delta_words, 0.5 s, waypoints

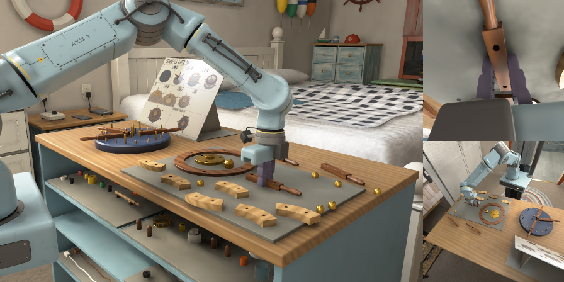R 135 311 840, -1 100 -1, -72 -1 -69, 17. Base. Camera 332, 0 25 97, 100 -1 0

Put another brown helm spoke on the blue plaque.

R left 10 up 30 away 12 ccw 3 close 17 B500500500
